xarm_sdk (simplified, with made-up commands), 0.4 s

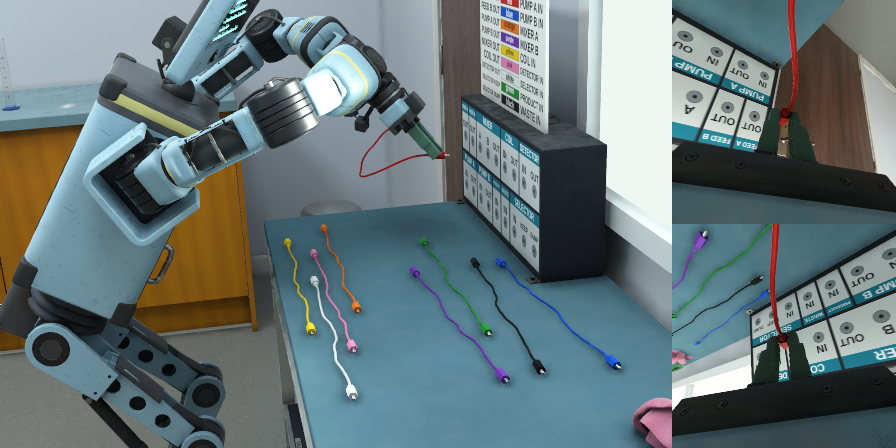R 619 -235 1075, 59 -26 -76, 39 92 -1, 13. L 619 56 1073, 59 25 -77, -38 92 1, 13. Base. Camera 207 -2005 1540, 11 94 -32, 99 -14 -6
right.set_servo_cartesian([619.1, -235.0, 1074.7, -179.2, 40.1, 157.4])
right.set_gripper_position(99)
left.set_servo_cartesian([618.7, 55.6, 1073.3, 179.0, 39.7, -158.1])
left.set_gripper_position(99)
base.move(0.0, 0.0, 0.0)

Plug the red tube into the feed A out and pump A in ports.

right.set_servo_cartesian([618.5, -235.2, 1075.0, -179.2, 40.1, 157.4])
right.set_gripper_position(0)
left.set_servo_cartesian([618.1, 55.4, 1073.7, 179.0, 39.7, -158.1])
left.set_gripper_position(0)
base.move(-0.8, 34.3, 0.0)
